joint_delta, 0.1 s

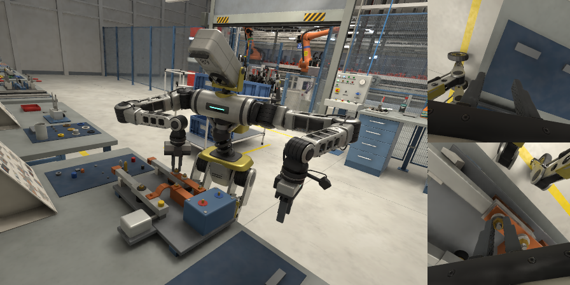R joints 75 34 -89 132 -104 93 57, 277 -82 110, 0 0 -100, -67 75 0, 16. L joints 118 79 -121 105 -86 85 -72, 389 413 167, 0 0 -100, 100 -9 0, 45. Torso joints 426. Base. Camera 1031 489 588, -83 -44 -34, -50 86 10

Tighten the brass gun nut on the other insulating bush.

R473500525500490521779484 B500500500
